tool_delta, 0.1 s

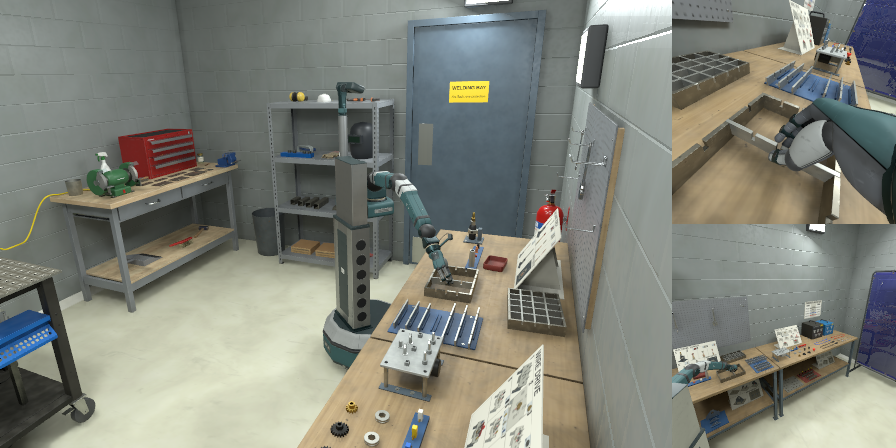R 468 861 1757, 49 85 -17, -32 0 -95, 14, tips 16 33 125, 21 62 126, 4 61 125. Base. Camera 900, -1 32 95, 100 3 0

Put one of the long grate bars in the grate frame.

R501500498500500500499t500500500i500499500m500501500 B500500500
